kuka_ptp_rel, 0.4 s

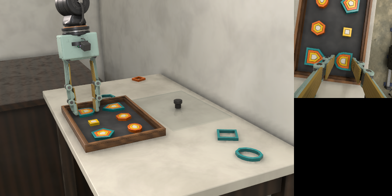R joints -5 60 88 -14 34 107, 902 29 35, 0 -14 -99, -100 0 0, 57. Torso joints 230. Camera 647 -1132 459, 36 87 -33, 92 -39 -3

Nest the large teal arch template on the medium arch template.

PTP_REL {A1 -0.01, A2 -0.04, A3 0.05, A4 -0.07, A5 -0.04, A6 0.05}
GRIP(72.5)
